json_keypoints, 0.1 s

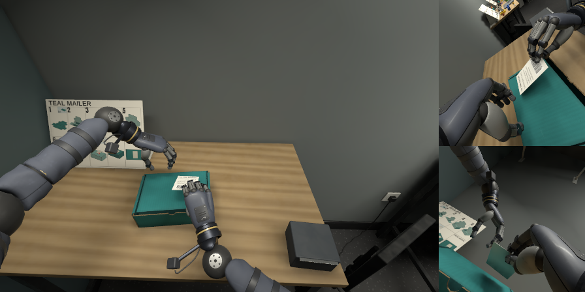R 526 113 1015, 86 36 -37, 33 16 93, 0, tips 15 44 123, 21 54 125, 4 51 124, -12 47 121, -28 50 110. L 619 220 1021, 0 -1 -100, -21 98 -1, 44, tips 15 -17 124, 21 -76 126, 4 -76 125, -12 -76 121, -28 -79 109. Base. Camera 136 3 1520, 77 2 -64, 3 -100 0
{"right": {"points": [422.9, 69.9, 1058.9, 522.3, 111.5, 1005.3, 529.0, 114.6, 1023.9], "thumb": [15.5, 43.6, 123.5], "index": [21.0, 53.6, 125.2], "middle": [4.2, 50.7, 124.5], "ring": [-11.9, 47.3, 121.1], "little": [-27.8, 49.8, 109.6]}, "left": {"points": [618.6, 221.2, 1141.3, 612.4, 251.1, 1020.9, 625.8, 188.2, 1021.8], "thumb": [14.6, -17.0, 124.5], "index": [21.1, -76.3, 125.5], "middle": [4.3, -76.4, 125.0], "ring": [-12.2, -76.4, 121.4], "little": [-27.6, -79.2, 108.7]}, "base": [0.0, 0.0, 0.000]}

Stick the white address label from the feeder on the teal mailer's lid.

{"right": {"points": [430.3, 86.0, 1055.2, 528.7, 128.4, 1000.2, 535.8, 131.7, 1019.2], "thumb": [17.6, 81.6, 99.5], "index": [19.3, 30.2, 112.6], "middle": [4.9, 40.4, 118.8], "ring": [-11.0, 42.3, 118.7], "little": [-27.7, 49.8, 109.6]}, "left": {"points": [620.8, 218.2, 1139.9, 615.1, 249.7, 1019.9, 627.3, 186.6, 1020.0], "thumb": [14.7, -17.1, 124.5], "index": [21.2, -75.6, 125.5]}}
